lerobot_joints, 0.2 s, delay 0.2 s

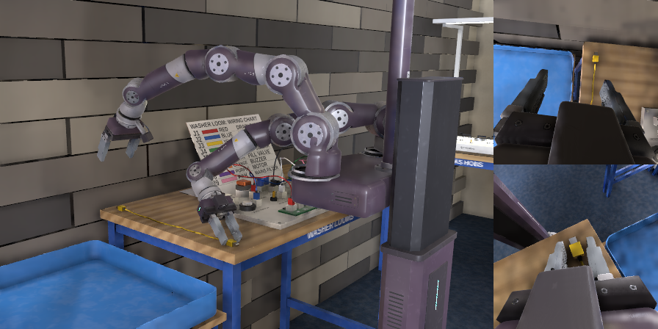R joints -49 87 4 35 -134 -84 48, 260 280 5, -76 23 -61, 29 96 0, 34. L joints 21 29 40 45 22 38 -40, 647 364 195, 53 -4 -84, -9 -100 -1, 85. Torso joints 756. Base. Camera -642 1269 479, 64 -74 -20, -76 -65 1
{"right_j1.pos": -48.6, "right_j2.pos": 86.6, "right_j3.pos": 4.3, "right_j4.pos": 35.3, "right_j5.pos": -133.9, "right_j6.pos": -84.4, "right_j7.pos": 47.6, "right_grip.pos": 36, "left_j1.pos": 21.2, "left_j2.pos": 29.3, "left_j3.pos": 40.1, "left_j4.pos": 44.9, "left_j5.pos": 21.7, "left_j6.pos": 37.7, "left_j7.pos": -40.5, "left_grip.pos": 90, "t1.pos": 755.7, "forward.pos": 0.0, "left.pos": 0.0, "turn_left.pos": 0.0}

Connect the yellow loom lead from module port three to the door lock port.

{"right_j1.pos": -48.6, "right_j2.pos": 87.0, "right_j3.pos": 4.2, "right_j4.pos": 35.1, "right_j5.pos": -133.9, "right_j6.pos": -84.3, "right_j7.pos": 47.6, "right_grip.pos": 36, "left_j1.pos": 21.2, "left_j2.pos": 29.3, "left_j3.pos": 40.1, "left_j4.pos": 44.9, "left_j5.pos": 21.6, "left_j6.pos": 37.7, "left_j7.pos": -40.4, "left_grip.pos": 90, "t1.pos": 755.7, "forward.pos": 0.0, "left.pos": 0.0, "turn_left.pos": 0.0}
